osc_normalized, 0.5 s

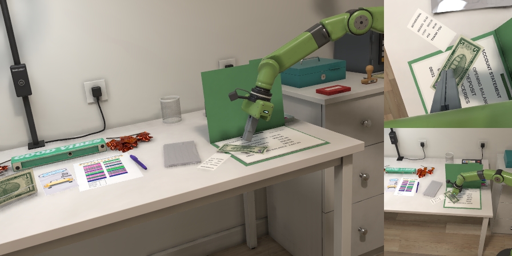R 626 -232 31, 37 -7 -93, -9 -100 3, 0. Camera 1174 762 439, -34 -89 -29, -92 38 -10

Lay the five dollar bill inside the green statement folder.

[0.053, -0.077, -0.149, 0.022, -0.101, -0.053, 0.99]
